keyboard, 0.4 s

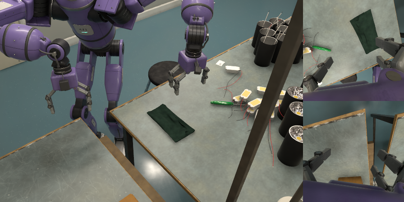R -315 806 818, 7 97 -25, 97 0 24, 128. L 161 791 948, -2 100 -1, -93 -2 -37, 128. Camera 965, 0 68 73, 100 0 0

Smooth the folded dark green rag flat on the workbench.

esc
